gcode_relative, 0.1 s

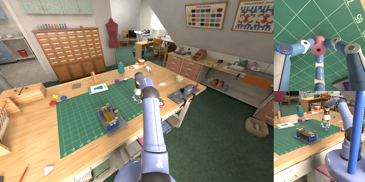R 610 -281 54, -1 0 -100, -41 91 0, 22, tips 0 -19 147, 16 9 146, -17 10 147. Camera 15 106 689, 68 -42 -60, -52 -85 0

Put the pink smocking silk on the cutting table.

G91 G1 X0.0 Y0.0 Z0.0 A0.0 B0.0 C0.0 S7.1
